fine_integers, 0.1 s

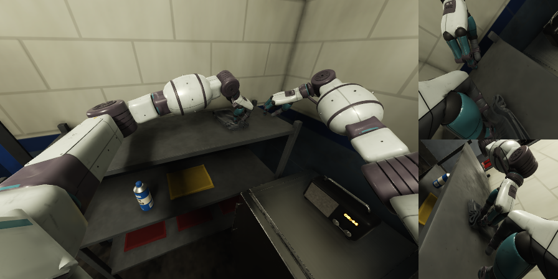R 908 40 1268, 38 37 -84, -40 89 21, 13, tips 22 34 153, 23 81 155, 9 55 93. L 827 186 1229, 25 23 -94, -72 69 -2, 0, tips 20 -44 153, 24 -75 155, 8 -54 92. Head 25 33. Camera 116 37 1563, 76 35 -54, 42 -91 0
90753,4046,126805,-4834,25954,4264,1308,2192,3433,15297,2310,8088,15507,868,5475,9337,82665,18600,122929,-11044,25831,1656,21,2042,-4401,15331,2370,-7485,15508,847,-5437,9175,4357,5758

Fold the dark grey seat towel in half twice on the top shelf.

90831,4056,126772,-4828,25959,4261,1278,2166,3446,15338,2311,8077,15501,867,5474,9337,82693,18657,122499,-11041,25861,1681,0,2442,-7301,14231,2870,-4585,14408,847,-5437,8775,4355,5758
